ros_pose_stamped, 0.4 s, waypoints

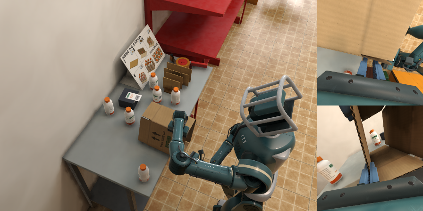R 440 36 907, 99 -14 -4, -15 -96 -26, 3. L 452 13 1036, 0 1 -100, -100 6 0, 16. Base. Camera 194 862 2432, 25 -57 -78, -92 -39 -1
right_pose: {position: {x: 0.4396, y: 0.0358, z: 0.9070}, orientation: {x: -0.705, y: 0.144, z: -0.693, w: 0.039}}
right_gripper: {position: 0.0029}
left_pose: {position: {x: 0.4521, y: 0.0134, z: 1.0356}, orientation: {x: -0.687, y: 0.727, z: 0.004, w: 0.005}}
left_gripper: {position: 0.0164}
base: {forward: 0.0000, left: 0.0000, turn_left: 0.000}

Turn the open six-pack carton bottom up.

right_pose: {position: {x: 0.4397, y: 0.0344, z: 0.9063}, orientation: {x: -0.705, y: 0.162, z: -0.687, w: 0.061}}
right_gripper: {position: 0.0000}
left_pose: {position: {x: 0.4516, y: 0.0005, z: 1.0323}, orientation: {x: -0.687, y: 0.727, z: 0.002, w: 0.002}}
left_gripper: {position: 0.0165}
base: {forward: 0.0002, left: 0.0000, turn_left: 0.000}
